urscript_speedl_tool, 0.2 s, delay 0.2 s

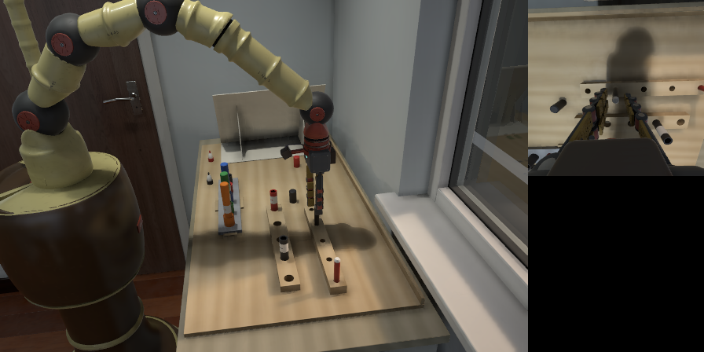R 104 624 925, 0 100 0, 11 0 -99, 33. Base. Camera 732, -3 49 87, 100 7 0

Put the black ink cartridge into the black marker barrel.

speedl(in_tool([0.000, 0.000, 0.000, 0.00, 0.00, 0.00]), a=5)
rq_move(238)
set_base([0.000, 0.000, 0.00])
